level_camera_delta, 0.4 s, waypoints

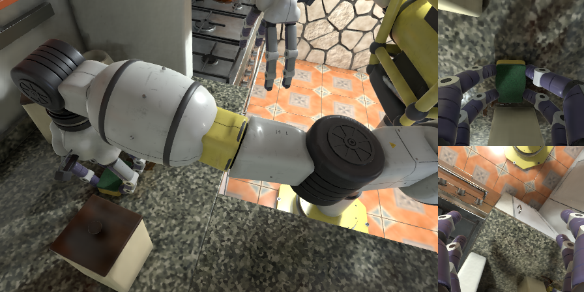R 174 469 747, 0 100 0, 27 0 -96, 202, tips 29 -117 235, 29 116 235, -29 116 235, -29 -116 235. L -245 606 380, 2 100 8, -98 0 22, 52, tips 29 38 235, 29 -39 235, -29 -38 235, -29 38 235. Camera 1538, 5 78 63, 100 -6 0

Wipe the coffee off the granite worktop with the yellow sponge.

R500500500 L496500518500500500485t500498499i500503499m500504500r500497500
